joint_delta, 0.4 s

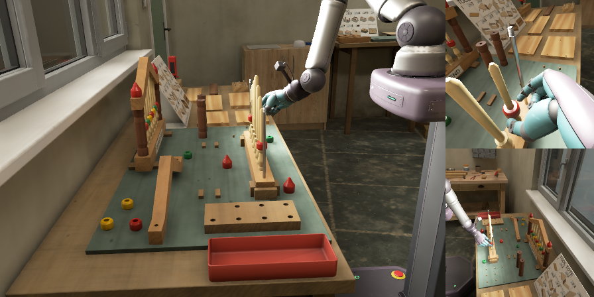R joints 69 60 25 123 2 -55 33, 436 -308 137, 71 5 -71, 7 -100 0, 19, tips 16 23 124, 15 71 125, 7 43 73, -10 41 64, -22 40 57. Torso joints 731. Base. Camera 583 987 510, -2 -94 -35, -100 3 -3

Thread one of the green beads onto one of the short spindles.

R562482480528431507522501t500498500i500501500m500500501r500499502l500500501
